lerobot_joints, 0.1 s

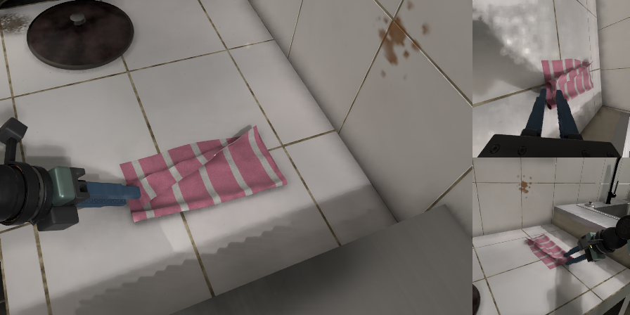R joints 33 -1 -13 128 21 -88 87, 491 -60 26, 68 14 -72, 73 -23 64, 19. Torso joints 526. Camera 487 -367 559, 28 49 -83, 92 -39 9
{"j1.pos": 33.0, "j2.pos": -1.0, "j3.pos": -13.2, "j4.pos": 127.8, "j5.pos": 21.3, "j6.pos": -88.0, "j7.pos": 86.9, "grip.pos": 24, "t1.pos": 526.4}

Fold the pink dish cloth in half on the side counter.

{"j1.pos": 33.0, "j2.pos": -0.9, "j3.pos": -13.3, "j4.pos": 127.9, "j5.pos": 21.2, "j6.pos": -88.1, "j7.pos": 86.9, "grip.pos": 24, "t1.pos": 526.5}
